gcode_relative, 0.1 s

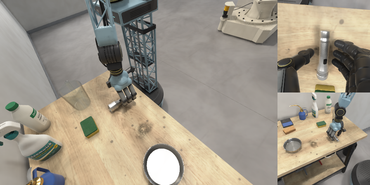R 400 481 39, 4 0 -100, -1 100 0, 52, tips 0 -39 176, 30 36 178, 0 36 178, -30 36 178. Camera 558 922 581, -33 -56 -76, -77 63 -13

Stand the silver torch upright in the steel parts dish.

G91 G1 X0.4 Y0.1 Z-2.2 A0.0 B0.0 C0.0 S51.8
